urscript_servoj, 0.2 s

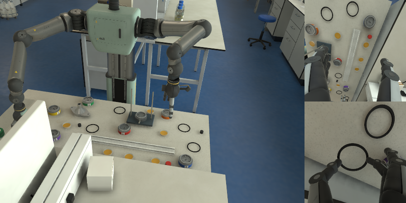R joints 82 43 -122 67 -53 8 -9, 567 -407 66, -1 -1 -100, -60 80 0, 62, tips 0 -44 145, 23 78 145, 0 35 146, -23 78 145. L joints 129 64 -133 104 -79 14 -45, 483 430 334, 0 -1 -100, 98 18 0, 126, tips 0 76 145, 23 -74 147, 0 -74 147, -23 -74 147. Torso joints 881. Base. Camera 1619 470 1162, -81 -10 -58, -17 98 7
servoj([1.4294, 0.7474, -2.1291, 1.1617, -0.9320, 0.1452, -0.1508]) # right
rq_move(130) # right
set_thumb([0.000, -0.044, 0.145]) # right
set_index([0.023, 0.078, 0.145]) # right
set_middle([0.000, 0.035, 0.146]) # right
set_ring([-0.023, 0.078, 0.145]) # right
servoj([2.2463, 1.1224, -2.3165, 1.8104, -1.3825, 0.2451, -0.7851]) # left
rq_move(0) # left
set_thumb([0.000, 0.076, 0.145]) # left
set_index([0.023, -0.074, 0.147]) # left
set_middle([0.000, -0.074, 0.147]) # left
set_ring([-0.023, -0.074, 0.147]) # left
set_torso([0.881])
set_base([0.000, 0.000, 0.0000])

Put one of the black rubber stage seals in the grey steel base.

servoj([1.4665, 0.7914, -2.1023, 1.3313, -0.9760, 0.0689, -0.0808]) # right
rq_move(161) # right
set_thumb([0.000, -0.035, 0.144]) # right
set_middle([0.000, 0.020, 0.144]) # right
servoj([2.2456, 1.1214, -2.3165, 1.8096, -1.3819, 0.2451, -0.7850]) # left
set_base([0.000, 0.000, -0.0001])
